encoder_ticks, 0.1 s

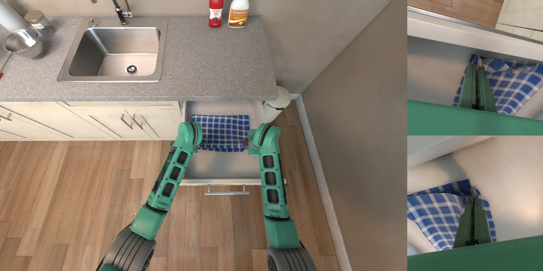R joints -2 -12 36 75 145 109 58, 479 -224 42, 15 0 -99, -99 2 -15, 3. L joints -22 -4 39 60 143 106 78, 486 49 40, 13 0 -99, 99 -2 13, 3. Torso joints 406. Base. Head 0 69. Camera 256 0 773, 36 0 -93, 0 -100 0
2030,1910,2452,2897,3695,3285,2706,3,1793,2002,2489,2733,3678,3259,2930,3,406,0,0,2048,2047,2831

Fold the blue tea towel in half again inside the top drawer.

2032,1919,2468,2894,3675,3323,2690,0,1795,2012,2503,2731,3665,3289,2905,5,406,0,0,2048,2047,2831
